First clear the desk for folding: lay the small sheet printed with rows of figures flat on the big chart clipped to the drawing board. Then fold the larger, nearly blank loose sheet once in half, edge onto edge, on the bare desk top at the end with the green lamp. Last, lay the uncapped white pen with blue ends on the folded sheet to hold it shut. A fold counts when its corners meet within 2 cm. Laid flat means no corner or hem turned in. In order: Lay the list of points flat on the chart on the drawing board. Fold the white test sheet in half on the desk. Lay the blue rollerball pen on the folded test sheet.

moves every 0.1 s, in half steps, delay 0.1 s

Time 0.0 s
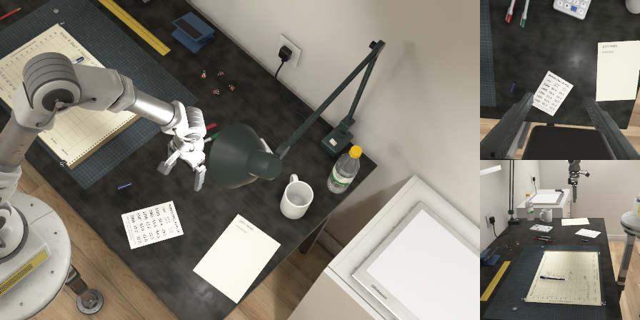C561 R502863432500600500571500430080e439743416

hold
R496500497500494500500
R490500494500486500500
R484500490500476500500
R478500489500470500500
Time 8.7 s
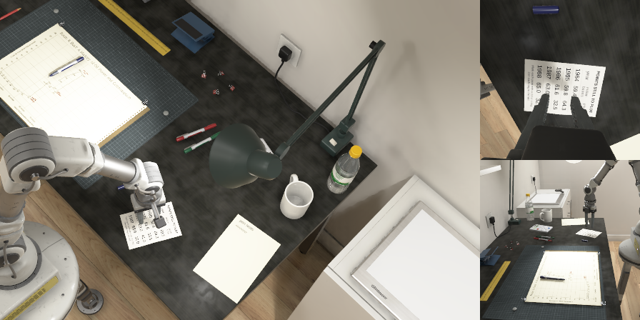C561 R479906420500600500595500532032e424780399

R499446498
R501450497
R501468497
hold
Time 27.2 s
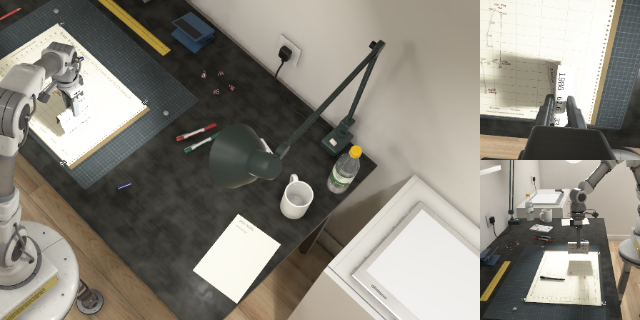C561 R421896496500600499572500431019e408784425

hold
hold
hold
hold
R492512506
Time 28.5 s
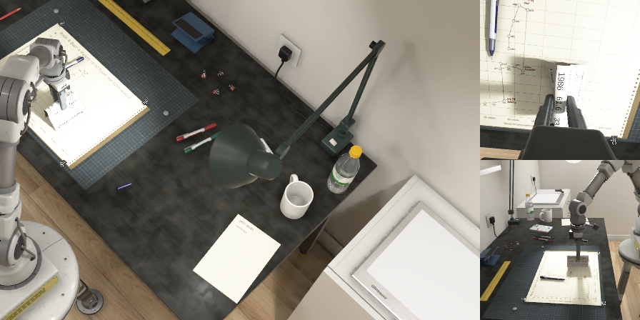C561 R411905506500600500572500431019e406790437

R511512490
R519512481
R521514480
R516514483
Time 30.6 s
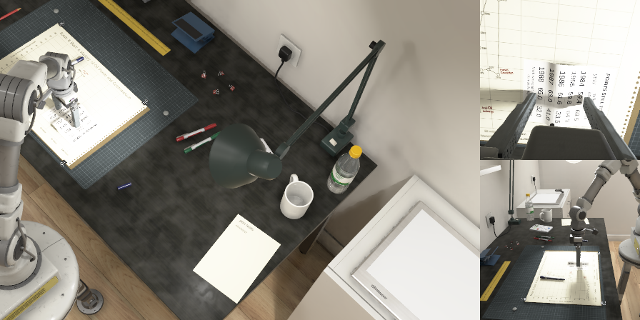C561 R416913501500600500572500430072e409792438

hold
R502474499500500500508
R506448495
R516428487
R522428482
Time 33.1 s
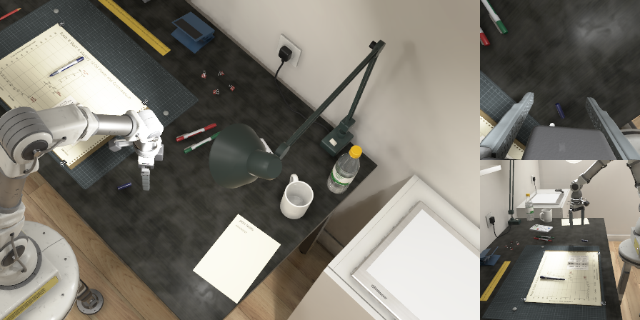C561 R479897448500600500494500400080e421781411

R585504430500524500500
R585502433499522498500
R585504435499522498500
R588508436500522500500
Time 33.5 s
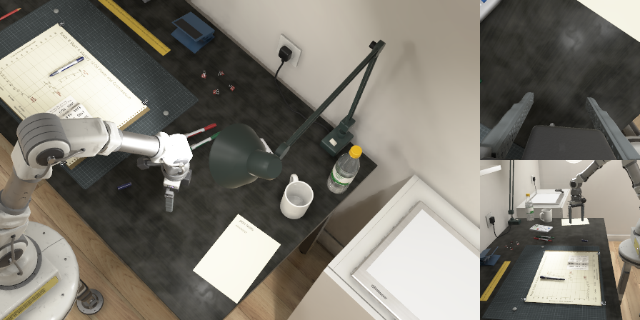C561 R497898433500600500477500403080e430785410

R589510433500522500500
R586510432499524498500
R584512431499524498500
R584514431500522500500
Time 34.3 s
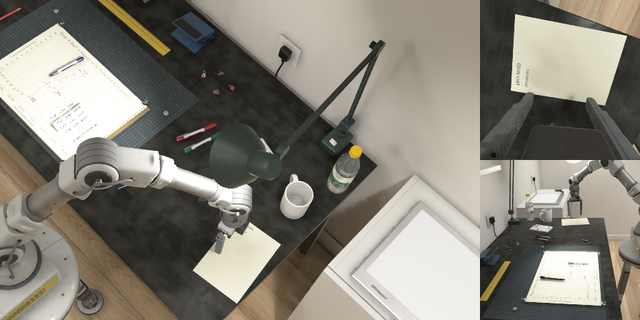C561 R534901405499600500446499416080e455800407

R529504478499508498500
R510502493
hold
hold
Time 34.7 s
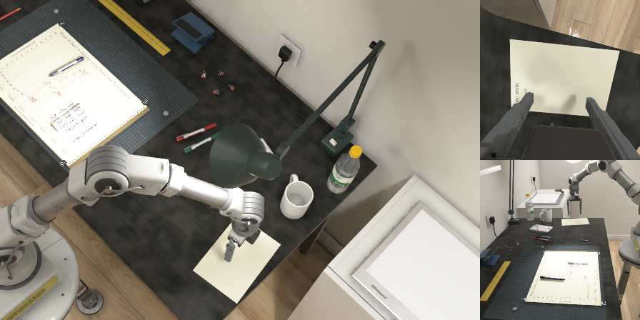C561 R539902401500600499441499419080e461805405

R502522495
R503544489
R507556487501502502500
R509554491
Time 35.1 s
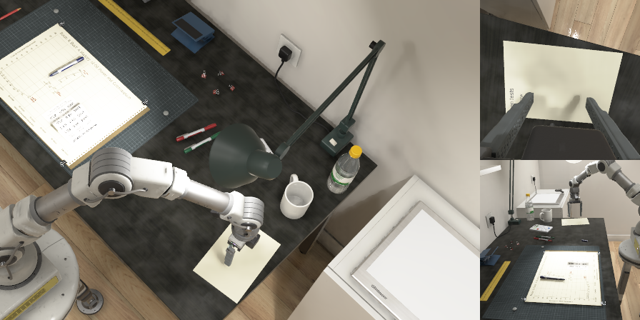C561 R540908399500600499441499419080e462807405

R504546495
R499534498
R498524501
R501518502
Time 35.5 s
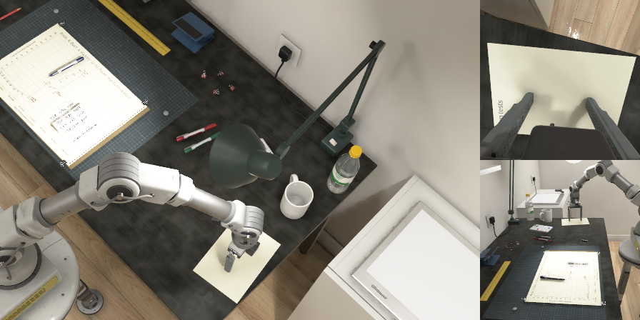C561 R540917398499600500441499420080e466811404

hold
R498510501
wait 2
R498508501500500500490
R498508501500500500490
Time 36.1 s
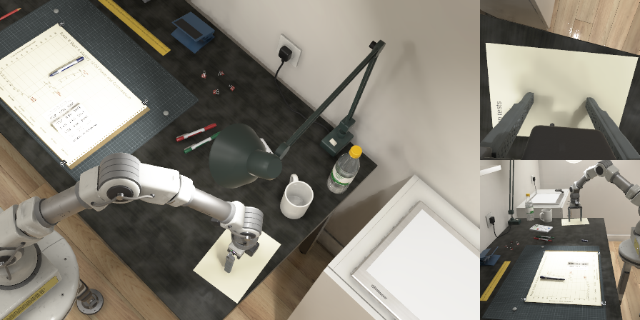C561 R540917398500600500441500420077e466812404

R498506501500500500494
hold
hold
R498508501500500500494
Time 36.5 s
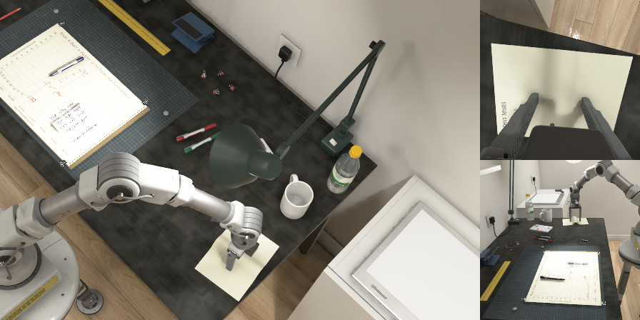C561 R540917398500600500441500420065e466812404

hold
hold
hold
R498508501501500502490
R498508501501500502490
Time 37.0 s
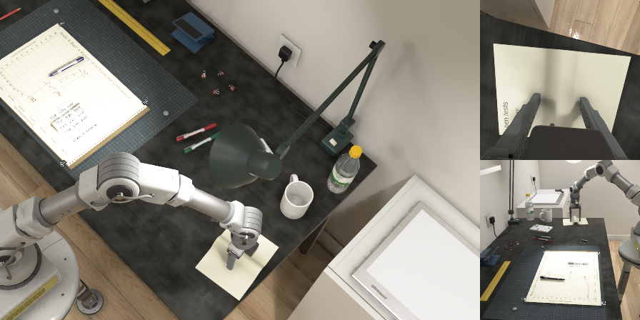C561 R540917398500600500441500420052e466811404

R498508501500500500503
hold
R498508501500500500490
R497506499501500502490
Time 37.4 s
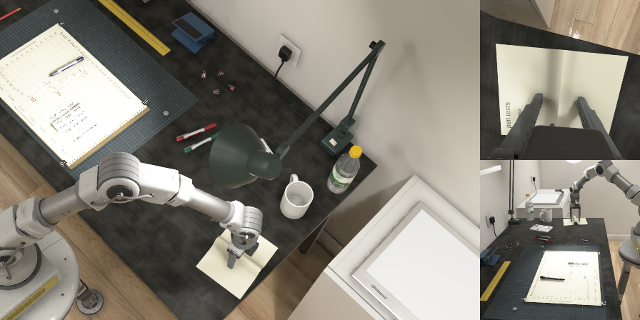C561 R540917398500600500441500419052e466812404

hold
R500506500
R500504500500500500490
R498500501500500500490
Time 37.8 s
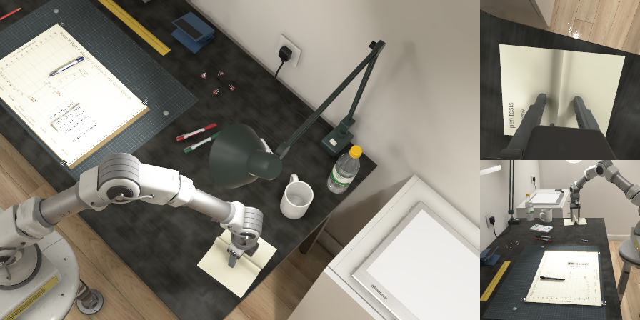C561 R540917398500600500441500419035e466812404

R496496502500500500494
R498494501
R502492499500500500490
R502490499500500500490
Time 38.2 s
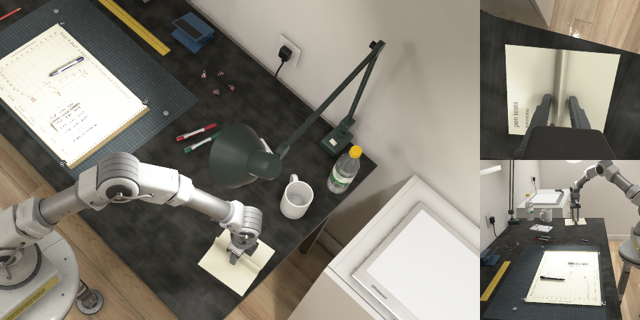C561 R540917398500600500441500419019e466811404

R502486499500500500494
R499484498
R499480498500500500496
R500476500
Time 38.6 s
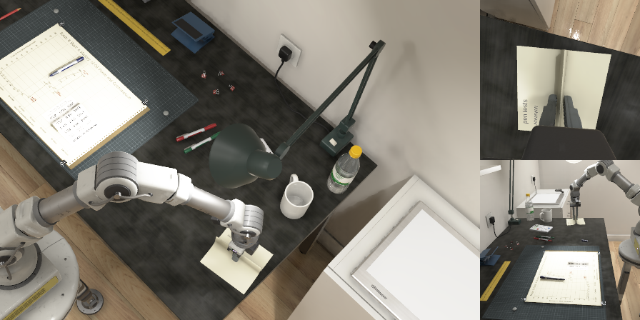C561 R540914398500600500441500419004e465810404

R501472502500500500495
R501466502
R502462499
R502462499
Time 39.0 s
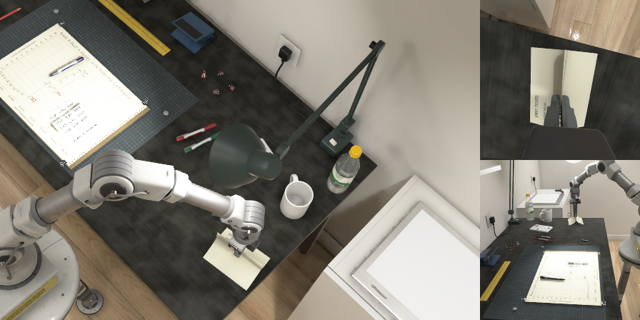C561 R540907398500600500441500419002e463808404

R500462500
R498460501
R500466500
R500484500
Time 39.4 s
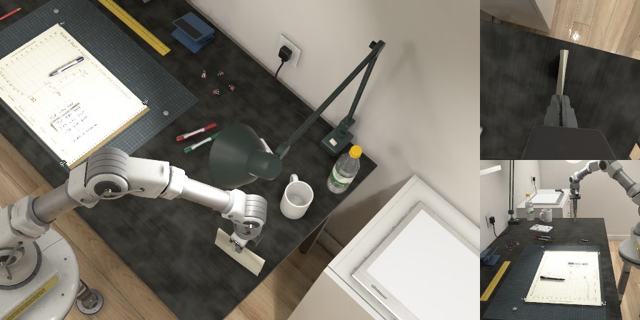C561 R540899398500600500441500420002e461805403

hold
hold
hold
R494502510507498496500
R489504522516496492500
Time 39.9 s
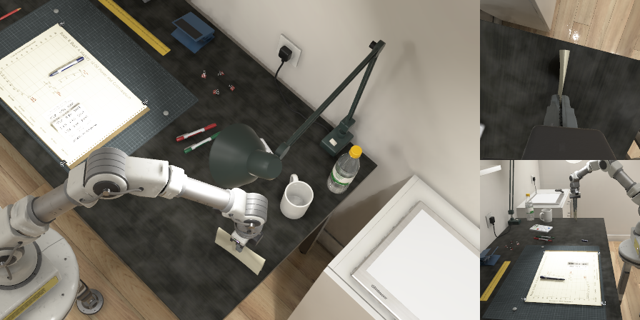C561 R540898399500600500441500419002e460804403

R485504531522496486500
R481504537527494483500
R478502541529492482500
R477502542529492482500
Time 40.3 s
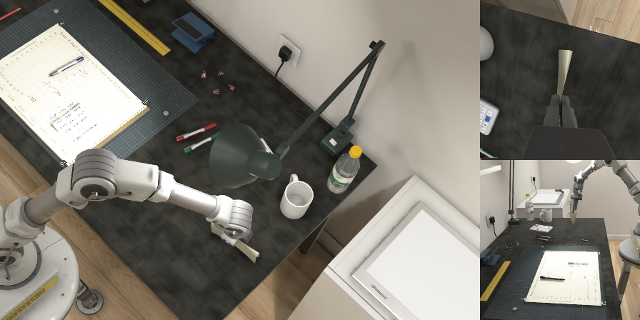C561 R536899405510598518445520419002e455798399

R476502544530494484500
R477500542532494483500
R478500539529492482500
R477500537531492481500
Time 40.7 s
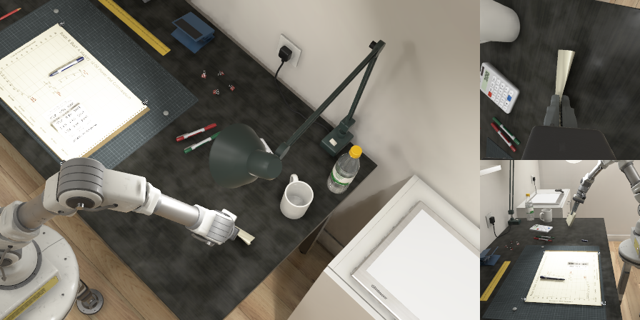C561 R531899415520590540453544424002e450792391

R478500539530494484500
R477498537530494484500
R476498540529492482500
R477498537531492481500
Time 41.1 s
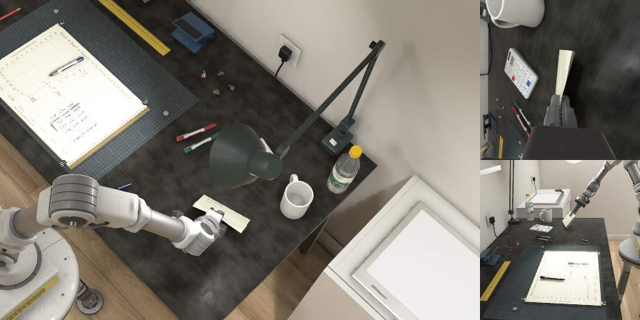C561 R526899423528576559463565433002e447791381

R481498528529492482500
R483500516526494484500
R478512496517496489500
R472524476
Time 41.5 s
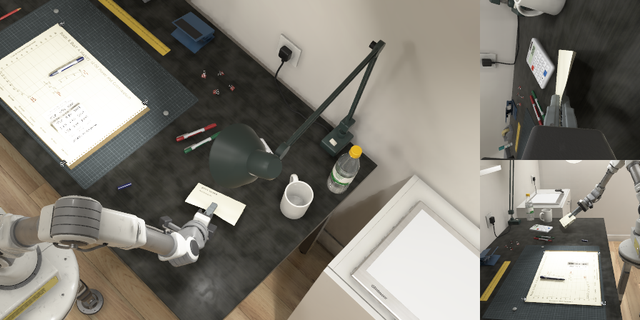C561 R522899428533559573475580446002e449793372

R473532462
R478534457
R481534460
R483534468
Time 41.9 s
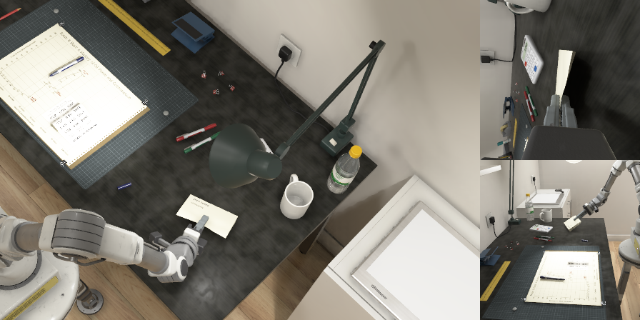C561 R517906420534558574476582447002e450796366

R487532475
R491528482
R493526488
R494524492
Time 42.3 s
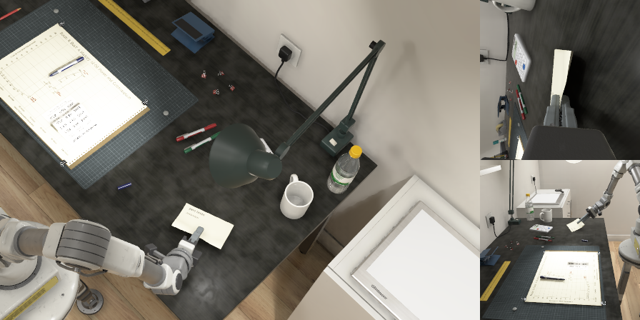C561 R514912415534558574476582447002e453799362

R497514495
R499504498
hold
hold
R501496502500500500514
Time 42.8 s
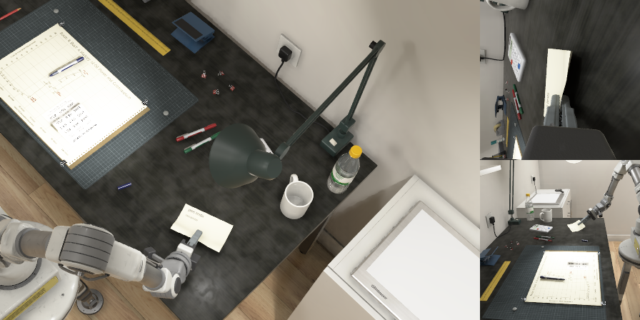C561 R514915414534558574476581447002e455801360

R501492506500500500522
R502488508
R504492507501500502518
R504492507
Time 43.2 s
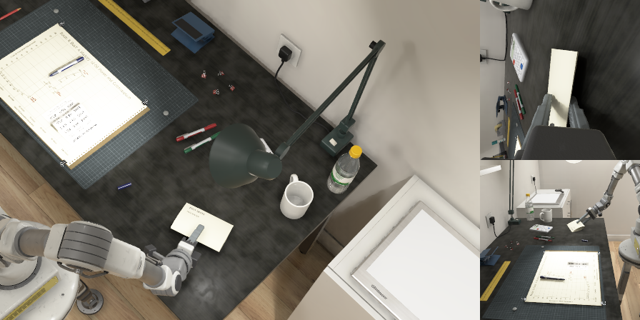C561 R514912415534558574476582448030e454800361

R503496505500500500513
R504492507
R503498501
R498496492
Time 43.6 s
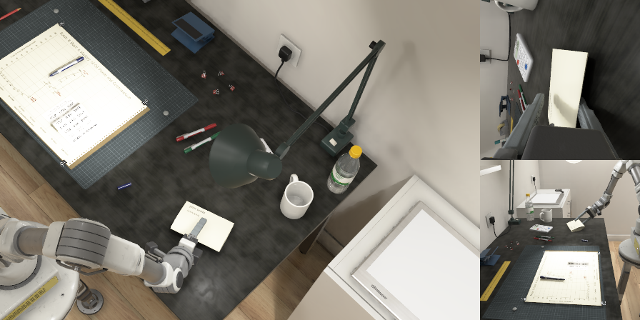C561 R515911416534557575476582448048e453799362

R492496481
R488498473
R487500471
R487500471
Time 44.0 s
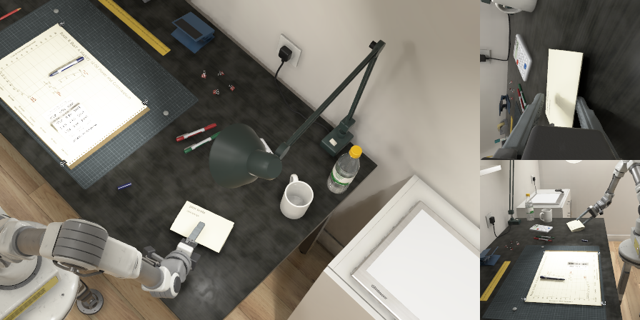C561 R513910412534557575476582448048e452798361

R490500472
R489498470
R488494473
R489480479
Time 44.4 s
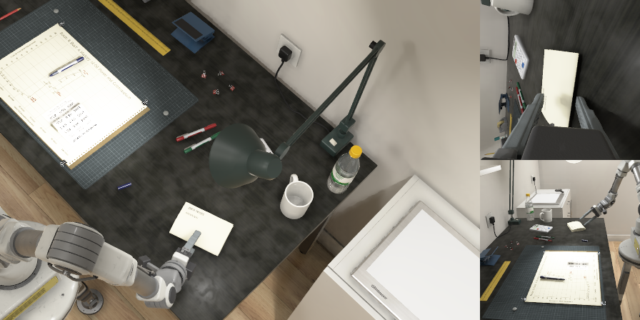C561 R511910406534557575476582448048e450797359

R490462485
R492444489
R495438491
R496436493
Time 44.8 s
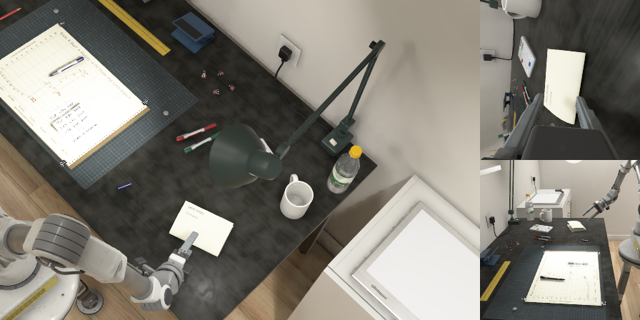C561 R509900403534557575476582448048e443792361

R495442496
R496462497
hold
hold
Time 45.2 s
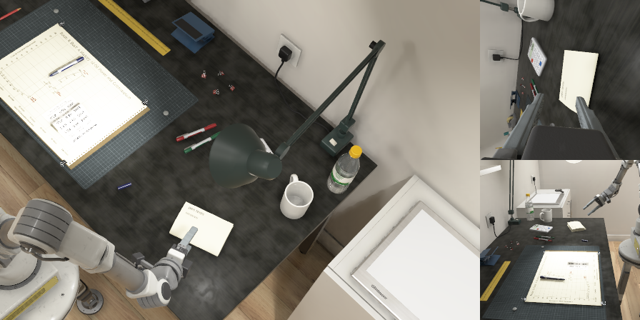C561 R508890402534558574476582448048e435786365

hold
hold
hold
hold
R485500524496496500505
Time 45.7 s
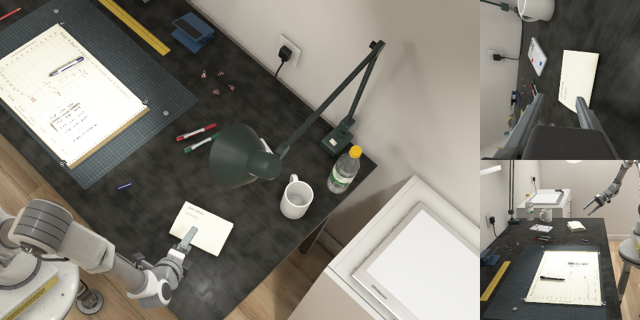C561 R508891402534557575476582448048e435786365

R470498550490490498500
R456498571486486498497
R450498581483482498500
R444500586481482499500
